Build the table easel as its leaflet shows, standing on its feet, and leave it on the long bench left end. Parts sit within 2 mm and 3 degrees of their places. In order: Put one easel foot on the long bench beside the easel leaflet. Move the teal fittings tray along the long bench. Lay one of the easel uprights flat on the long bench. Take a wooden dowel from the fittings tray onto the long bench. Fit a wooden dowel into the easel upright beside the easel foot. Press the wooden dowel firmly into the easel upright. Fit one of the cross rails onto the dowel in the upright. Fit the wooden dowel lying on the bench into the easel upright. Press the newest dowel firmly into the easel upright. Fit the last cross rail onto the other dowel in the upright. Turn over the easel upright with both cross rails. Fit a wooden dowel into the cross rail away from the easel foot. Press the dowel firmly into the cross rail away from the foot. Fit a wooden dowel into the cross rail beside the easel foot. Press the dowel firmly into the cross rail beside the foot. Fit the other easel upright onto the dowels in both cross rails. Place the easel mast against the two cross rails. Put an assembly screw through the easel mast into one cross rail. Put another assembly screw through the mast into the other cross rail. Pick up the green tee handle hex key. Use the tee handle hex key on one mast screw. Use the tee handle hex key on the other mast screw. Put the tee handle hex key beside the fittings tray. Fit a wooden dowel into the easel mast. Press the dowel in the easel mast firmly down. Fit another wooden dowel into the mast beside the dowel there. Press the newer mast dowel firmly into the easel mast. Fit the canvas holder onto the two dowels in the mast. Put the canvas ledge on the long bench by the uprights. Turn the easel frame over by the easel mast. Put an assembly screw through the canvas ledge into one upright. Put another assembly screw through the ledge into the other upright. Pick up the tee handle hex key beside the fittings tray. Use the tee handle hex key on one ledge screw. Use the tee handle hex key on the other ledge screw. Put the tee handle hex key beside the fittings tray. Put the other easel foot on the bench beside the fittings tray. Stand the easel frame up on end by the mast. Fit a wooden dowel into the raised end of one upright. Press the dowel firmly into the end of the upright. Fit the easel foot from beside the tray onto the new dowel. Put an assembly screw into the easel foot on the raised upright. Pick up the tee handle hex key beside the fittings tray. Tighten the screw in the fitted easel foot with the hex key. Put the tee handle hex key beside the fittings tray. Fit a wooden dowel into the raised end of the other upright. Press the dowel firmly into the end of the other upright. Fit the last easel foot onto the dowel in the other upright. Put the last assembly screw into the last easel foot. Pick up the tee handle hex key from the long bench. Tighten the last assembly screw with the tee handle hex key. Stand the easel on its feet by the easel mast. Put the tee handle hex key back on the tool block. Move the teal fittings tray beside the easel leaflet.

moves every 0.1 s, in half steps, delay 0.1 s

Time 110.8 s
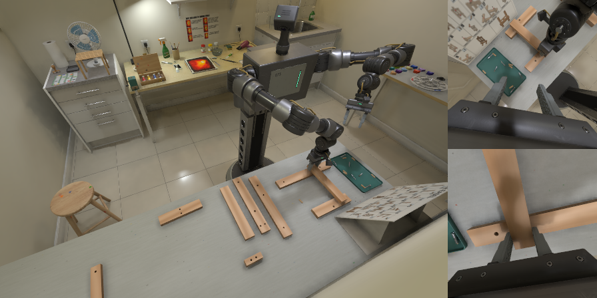C546 R623731430500600501408500461039e574630414 L665673454484591461419511558062e725608516

R498498500 L500500502
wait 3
R500498498
R501500496498500498500
R501504496496500497500
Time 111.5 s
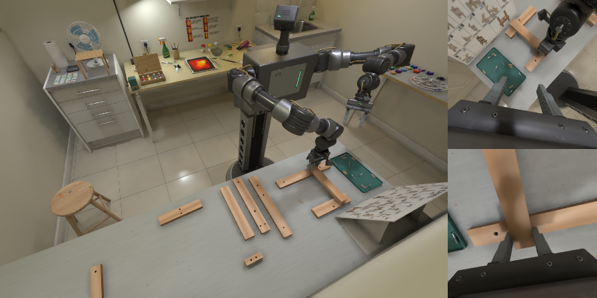C546 R623731429500600501408500461039e573630414 L665673454484591461419511558062e725608516

R499508496
R500510498
R500512498
R502516500
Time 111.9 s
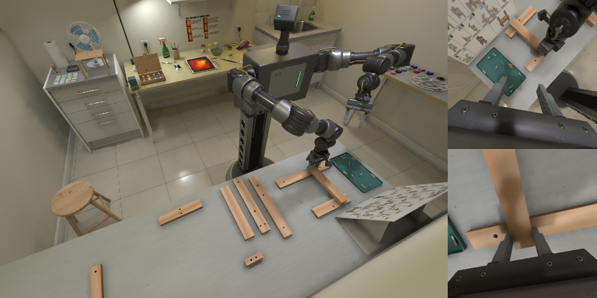C546 R623733429501600500408500461039e573631414 L665673454484591461419511558062e725608516

R502520500
R502522500
R502524500
R502524500
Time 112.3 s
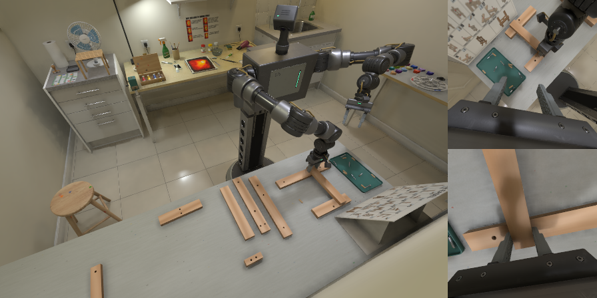C546 R623735429501600500408501461040e573633414 L665673455484591461419511558062e725608516

R502522500
hold
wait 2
R502514500
R502506500
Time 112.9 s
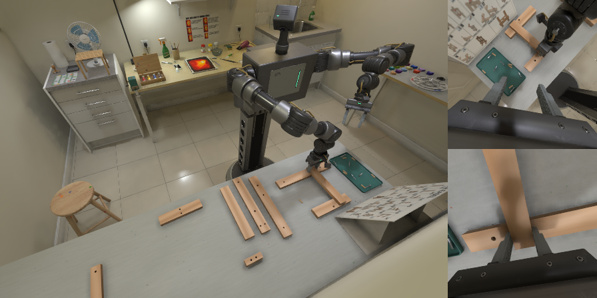C546 R623735429501600500408501461039e574633414 L664673455484591461419511558062e725608516

R502500500
R502496500
hold
L498498502
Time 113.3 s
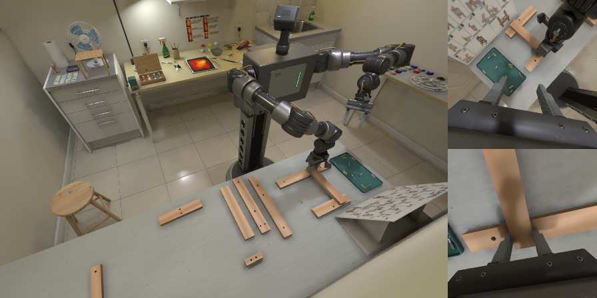C546 R624735429501600500408501461039e573633414 L665674454484591461419511558062e725608516

hold
R498496500
hold
R500496500500500500521
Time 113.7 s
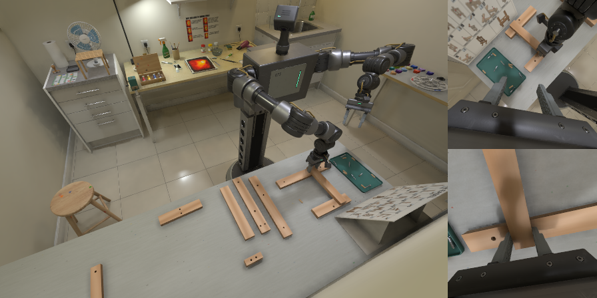C546 R624735429501600500408501461039e573633414 L665673454484591461419511558062e725608516

hold
hold
hold
R498494500
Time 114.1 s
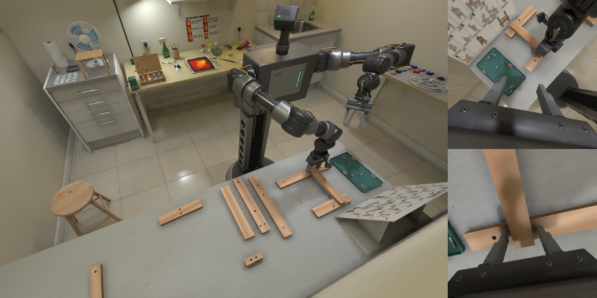C546 R624734429501600500408501461060e573633414 L665673455484591461419511558062e725608516

R498480500
R500456500
R500428502
R499406504e493426495
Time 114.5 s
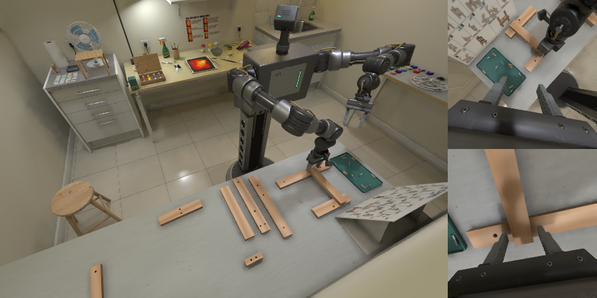C546 R624730429501600500408501461060e573630413 L665673454484591461419511558062e725608516

R500394500
R500404498500500502500
R500428500
R500458502
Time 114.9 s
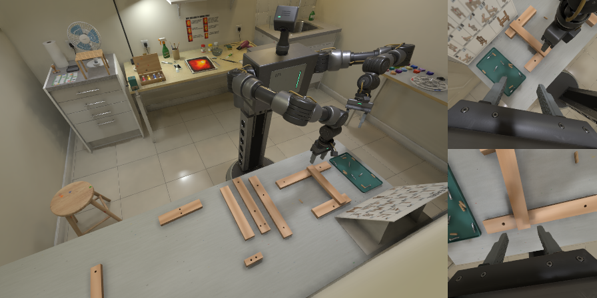C546 R624711429501600499408501461060e571615412 L665673455484591461419511558062e725608516

R500482500
hold
hold
hold
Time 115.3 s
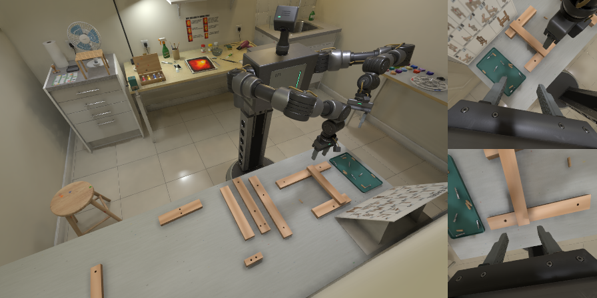C546 R624706429501600500408500461060e570611412 L665673454484591461419511558062e725608516

hold
hold
hold
R500502500
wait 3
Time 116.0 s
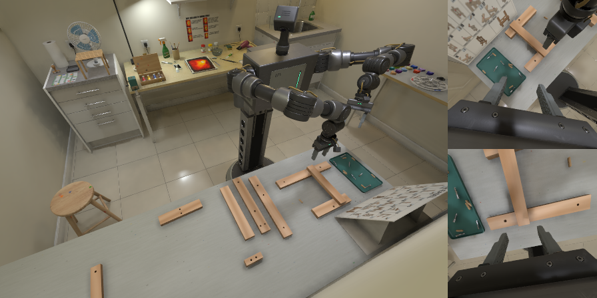C546 R624706429500600500408500461060e570611412 L665673455484591461419511558062e725608516

B500500496
B500500484
B500500466
R494500497 L496500497 B500500450
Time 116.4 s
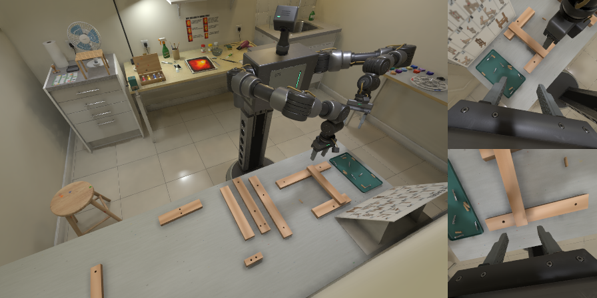C546 R619706427500600499406500465060e564611412 L661673450482590461422511562062e724608508

L493500495 B500500441
R494500497 B500500436
B500500435
B500500441
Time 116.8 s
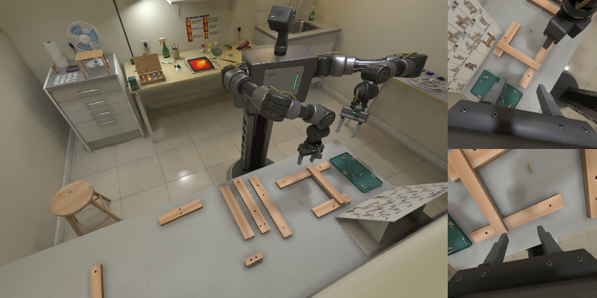C546 R598706418500600499401500484060e542611415 L644673433475591466435511576062e717608478

B500500452
B500500466
B500500483
R504500501 L504500503
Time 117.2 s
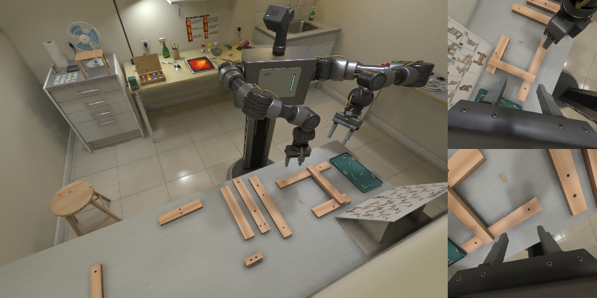C546 R585706416501600499400500494060e531611418 L633673426472591469444511582062e711608464

L506500503
hold
hold
hold
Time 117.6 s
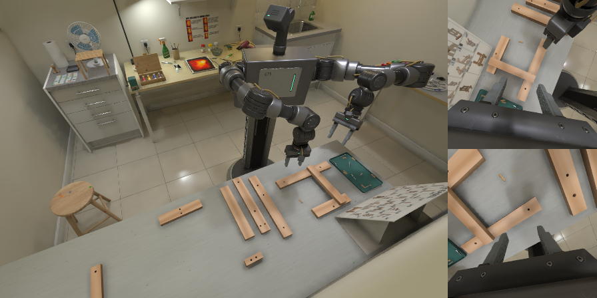C546 R586706416500600499400500494060e530611419 L634673426472591468444511582062e711608463

hold
hold
hold
R492502501499498494500 L493510493499508496460e486494485
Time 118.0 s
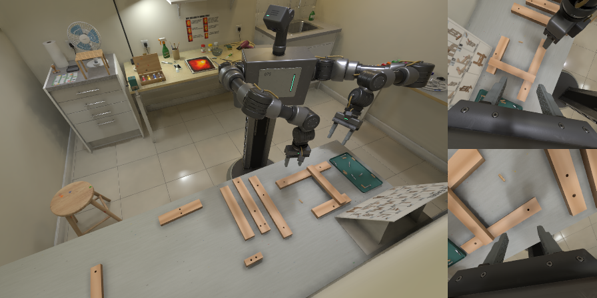C546 R586706416500600499400500494060e530611419 L633673426472591468444511582062e711608463

R478506498497498485500 L481524482500518488460e472488463
R456510496495496471500 L462548465498536477460e442494429
R438512497493494458500 L446566450498550467500
R427512497490492452500 L439580442496560463467e393504396
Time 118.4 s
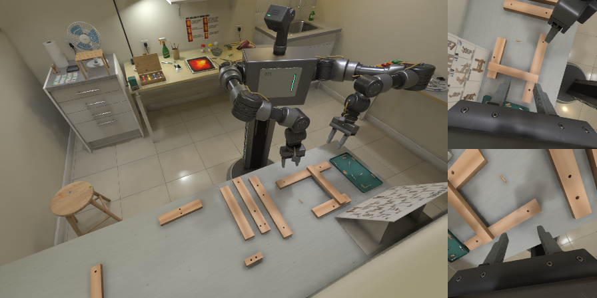C546 R579708416517598496402517491060e511615415 L628682420478594473465518592032e701608450

R425510497489490447500 L440584440497564461500e378508399
R427510499489490447500 L444586439497566459500e374516408
R429510500489492447500 L442586439495566459500
R429510500489492447500 L440586437495566459500
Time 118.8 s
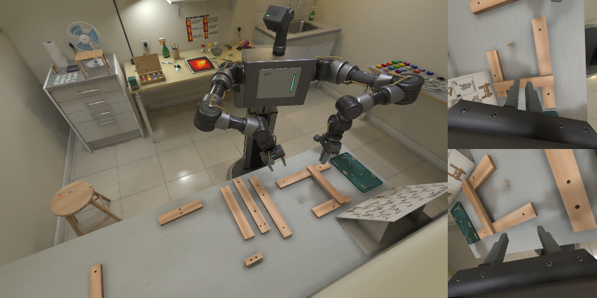C546 R566710415547588492412545484060e480624417 L617697409492597479508522597014e683609435

R425508499489492447500 L441588433495566459500
R429508500490492452500e360566603 L443588431497566459500
R439504501492492456500e396548591 L443586431495566460500
R459502501493494470500 L446578436495560462500
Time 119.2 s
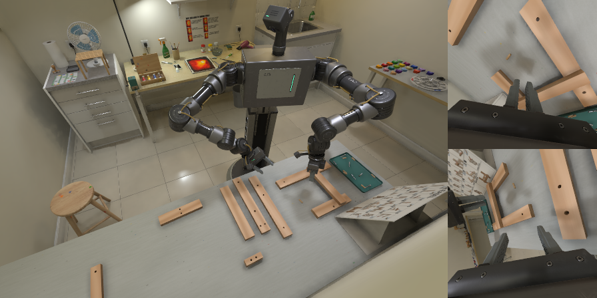C546 R552711415574567490433570476060e447640434 L605715396509597477555514582014e655618423

R478502500495498483500 L453576443496554467500
L463572455496542475500
L475570467497528483500
L487554481497514491500e471548505
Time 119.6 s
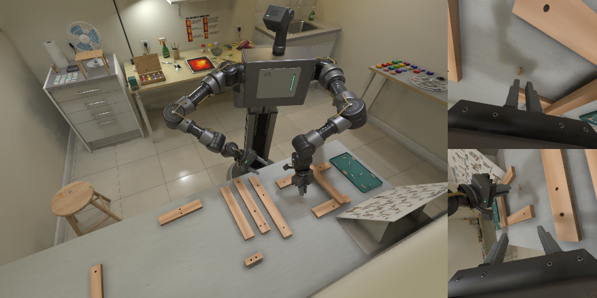C546 R548711415581558489442577473060e438645443 L596732385521593470582500557014e628631421

R502500502 L497538493498506498500e487536504
L502518500e500516502
Le502504500
hold
